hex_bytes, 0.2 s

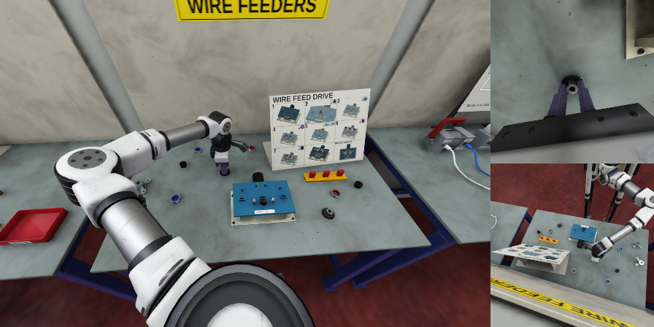R -86 573 511, -1 100 0, 3 0 -100, 21. Base. Head -4 47. Camera 599, 0 73 69, 100 0 0

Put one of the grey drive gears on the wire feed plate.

8018007D5800800800FF6800800800800800
